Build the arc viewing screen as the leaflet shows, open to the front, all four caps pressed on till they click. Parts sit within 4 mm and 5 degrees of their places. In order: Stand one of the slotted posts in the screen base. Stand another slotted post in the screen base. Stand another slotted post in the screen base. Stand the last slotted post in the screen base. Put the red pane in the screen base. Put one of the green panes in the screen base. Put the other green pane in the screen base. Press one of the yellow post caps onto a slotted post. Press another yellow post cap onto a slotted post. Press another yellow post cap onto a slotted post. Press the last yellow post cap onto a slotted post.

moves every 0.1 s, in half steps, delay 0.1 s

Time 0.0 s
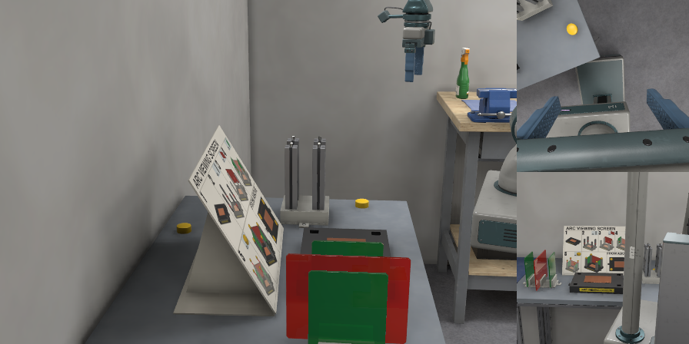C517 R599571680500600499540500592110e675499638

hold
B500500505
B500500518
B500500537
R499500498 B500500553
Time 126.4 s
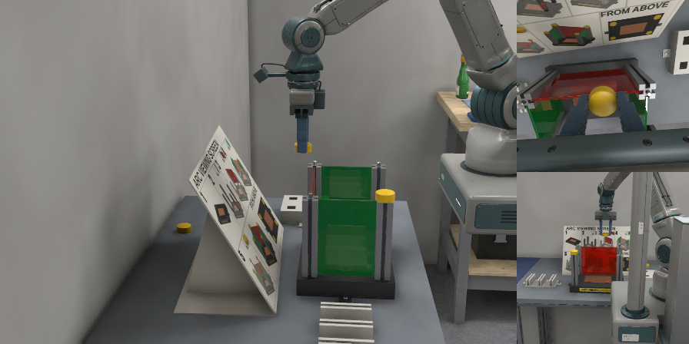C517 R521592583501600500512500599035e597498611

R503504424
R503500424
R503496424
R501494425
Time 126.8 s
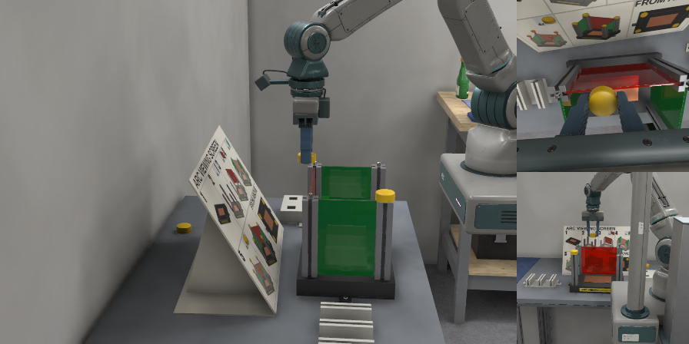C517 R522593567501600500512500599035e595502604

R498500427
R499518443
R499534462
R501538480
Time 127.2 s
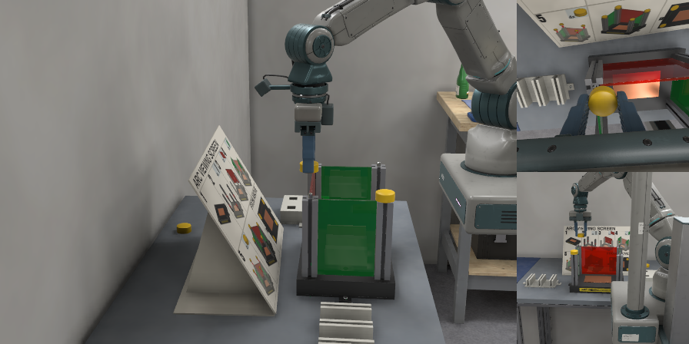C517 R522594552501600500512500599035e592508596

R502532492
R501518497
hold
hold
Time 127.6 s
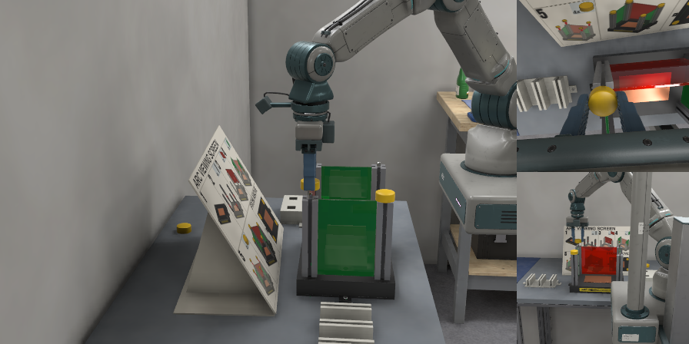C517 R522600549501600500512500599035e590510594

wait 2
R501500502
R501502502
R502506503
R502508503
R501506502
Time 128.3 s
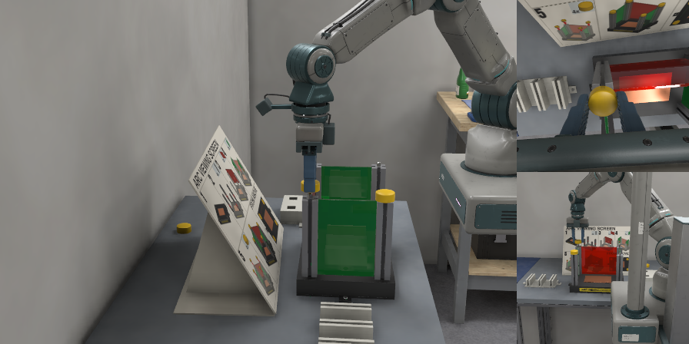C517 R522601549501600500512500599035e590510594

R501504502
R501506502
R501506502
R500506500
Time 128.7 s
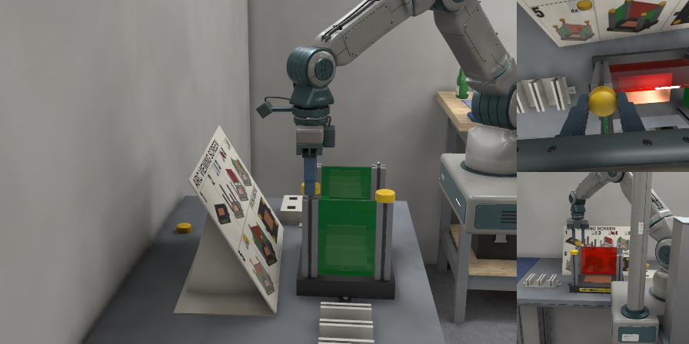C517 R522602549501600500512500599035e590510594

R500506500
R500506500
R500506500
R501506502
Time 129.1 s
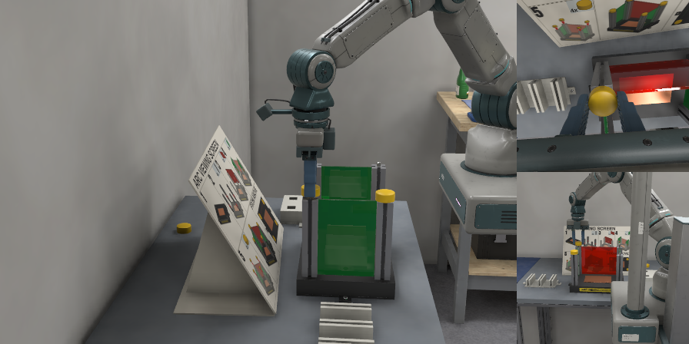C517 R522603549500600500512500599035e590511594

R500504500
R500502500
R501504502
R501504502
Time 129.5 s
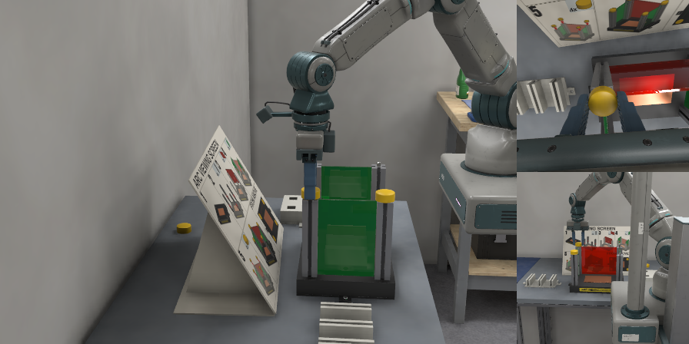C517 R522605549501600500512500599035e590511593

R501504502
hold
R500506500
hold
R500500500500500500500
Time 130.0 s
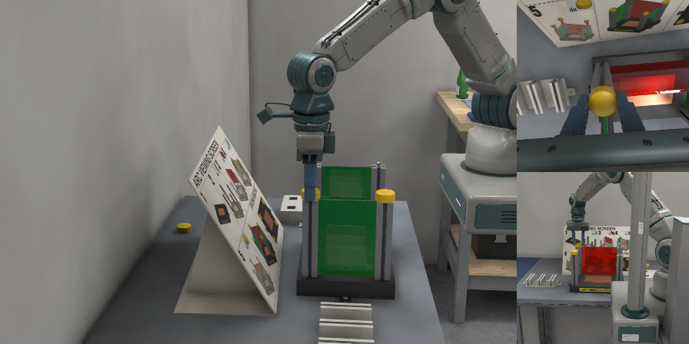C517 R522605549500600500512500599035e590511594

hold
R501500502
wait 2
R500500500
hold
R500502500
R501504502
R501506502
R501508502
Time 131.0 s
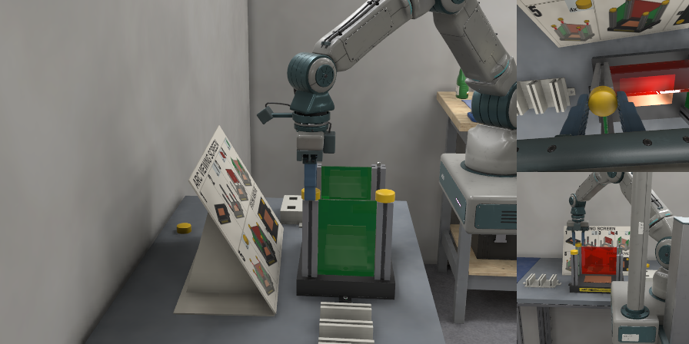C517 R522605549500600499512501599035e590511594

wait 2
R500506500
R500502500
R500498500
R500494500
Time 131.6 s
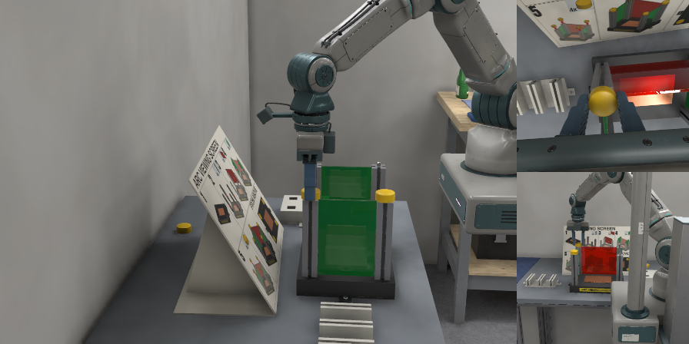C517 R522605549500600499512500599035e590511594

hold
hold
hold
R498502501
R498508501500500500521
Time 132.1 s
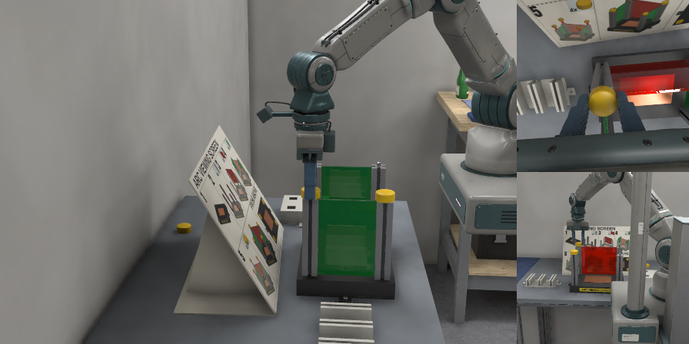C517 R522604549500600500512500599035e590511594

hold
hold
hold
hold
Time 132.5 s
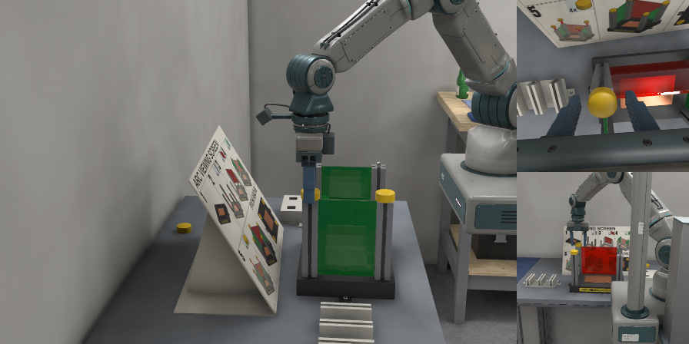C517 R522606549500600500512500599056e589511593

hold
R502484499
R503464501
R503446508
R500444519
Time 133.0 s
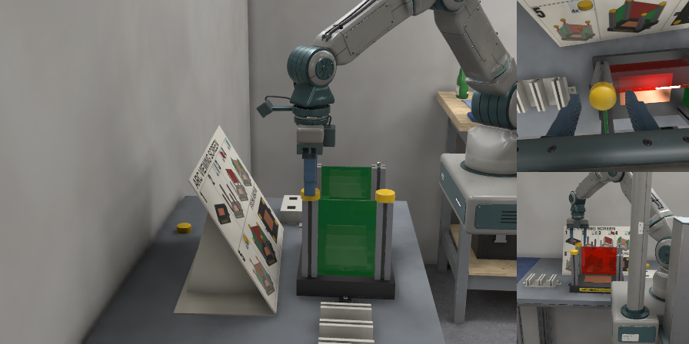C517 R522600549500600500512500599056e590510594

R499458539
R498480559
R496494574
R494500581
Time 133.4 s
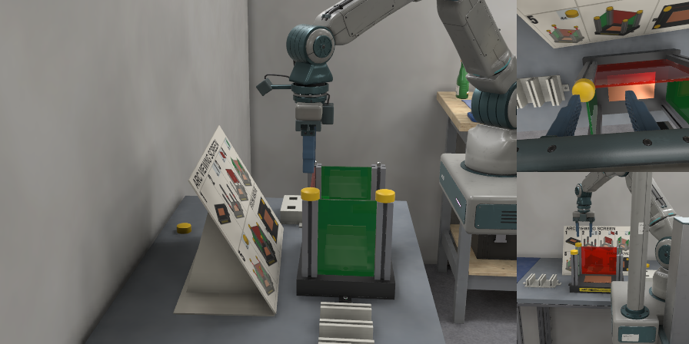C517 R522593559500600499512500599056e593505600

R495500583
R497500583
R499500582
R496500582
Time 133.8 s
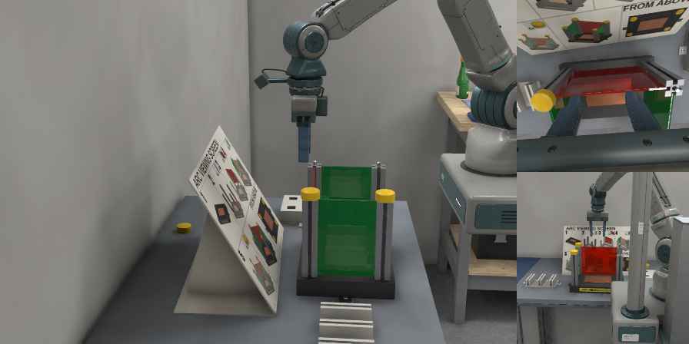C517 R521593577500600499512501599056e595500608

R492498579
R491498580
R492500582
R494502581
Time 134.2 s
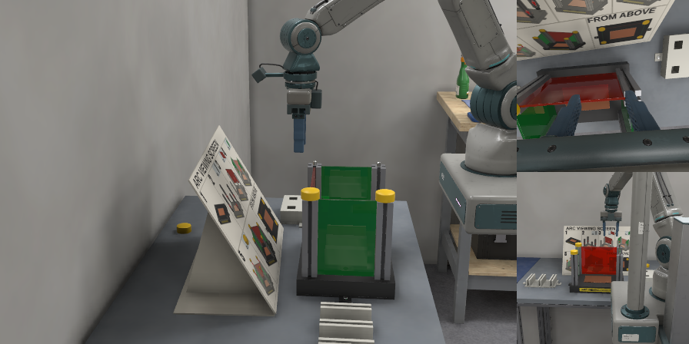C517 R519593595500600499512501599056e596497616

R495502580
R494500581
R495502583
R497504583
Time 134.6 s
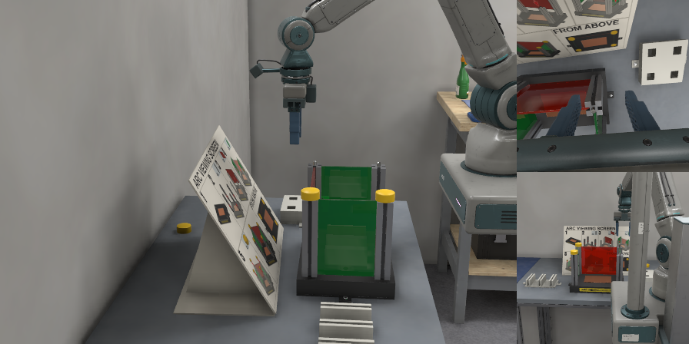C517 R518593612500600499512501599056e597496622

R497502583
R496500582
R492502579
R490506576
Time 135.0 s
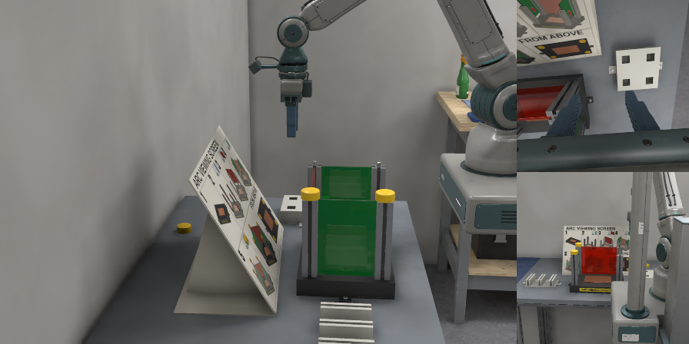C517 R517594630500600499512501599056e596495628

R484514566
R476522554
R463534541
R450542533
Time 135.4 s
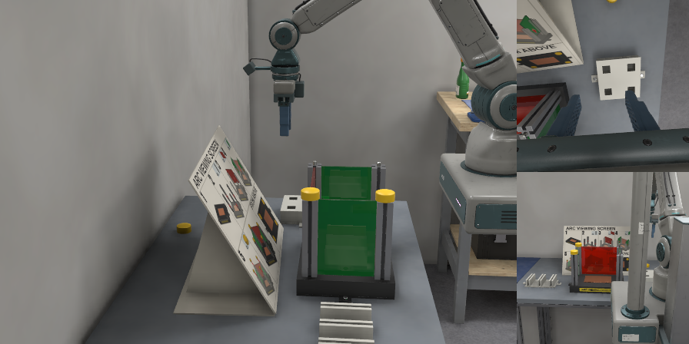C517 R513597644500600499512501599056e592497633

R444550525
R442554521
R441556520
R440556518
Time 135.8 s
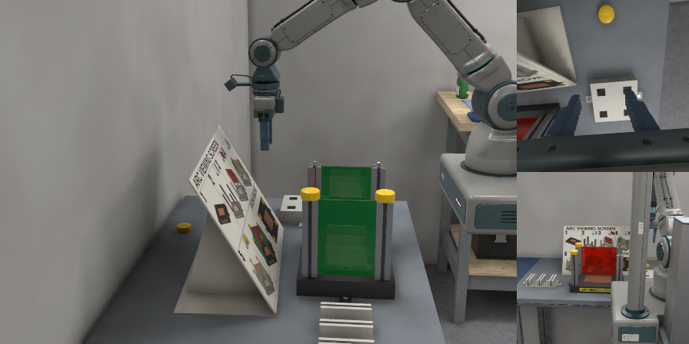C517 R501609649501600499512500599056e579507635

R442554517
R443552519
R443552519
R443554519
